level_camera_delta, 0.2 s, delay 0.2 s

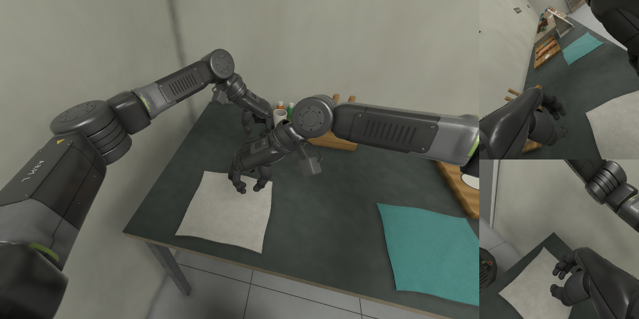R 21 408 315, -2 100 0, -100 -2 6, 16, tips 15 31 124, 23 62 125, 6 62 125, -10 40 66, -21 39 60. L 48 407 508, 2 100 -1, -100 2 7, 16, tips 14 -31 124, 24 -62 125, 6 -62 125, -10 -40 66, -21 -39 59. Base. Head 14 43. Camera 597, 0 71 71, 100 1 0

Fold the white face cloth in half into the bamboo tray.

R500500500500500500501t500500500i500500500m500500500r500500500l500500500 L500500500500500500499t501500500i500500500m500500501r500499500l500500500 B481552503 E499500
